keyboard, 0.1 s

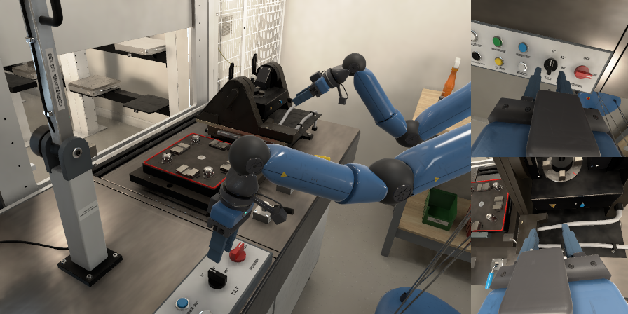R 249 434 1238, -71 65 27, 36 0 93, 49. L -12 524 547, -22 97 -5, 48 15 87, 33. Camera 653, 2 49 87, 100 -4 0

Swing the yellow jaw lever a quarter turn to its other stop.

R> d10 f7 s11 l1
